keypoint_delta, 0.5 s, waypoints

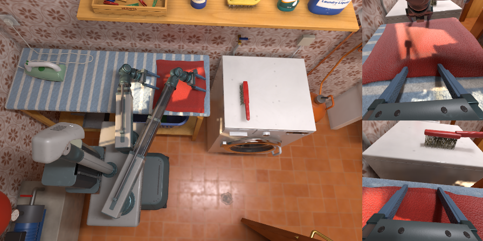R 193 1383 737, 80 60 -1, -2 0 -100, 80. L -126 1381 748, 81 59 -2, -3 0 -100, 80. Camera 1400, 2 95 33, 100 -2 0

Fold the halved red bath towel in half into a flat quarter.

R502501501498503480499502518 L501500501499502514499503482
